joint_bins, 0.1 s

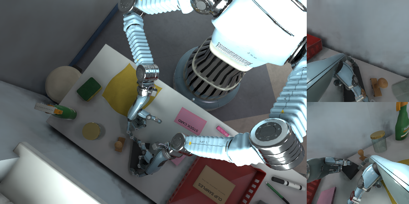R joints 24 59 -29 125 22 -46 120, 558 -118 776, 16 87 -48, 90 -32 -29, 72, tips 16 23 127, 16 155 127, 7 69 82, -9 63 71, -21 60 63. L joints 122 26 -135 90 22 -23 -153, 670 -88 782, 0 -82 -57, -86 -29 41, 72, tips 16 -25 127, 16 -157 127, 7 -69 82, -9 -63 72, -21 -60 63. Torso joints 255. Camera 550 -78 1672, -12 -9 -99, -57 82 -1

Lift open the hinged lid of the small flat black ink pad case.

129 129 129 129 130 127 128 171 128 128 128 128 128 128 128 128 128 128 128 128 128 128 128 129 128 128 129 129 129 128 167 128 128 128 128 128 128 128 128 128 128 128 128 128 128 128 128
